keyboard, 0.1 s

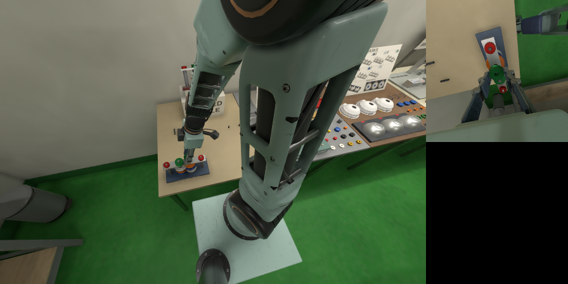R -111 552 298, -25 97 -7, 24 -1 -97, 36. Base. Camera 707, 0 83 56, 100 0 0

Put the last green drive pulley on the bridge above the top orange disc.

> d1 f3 x10
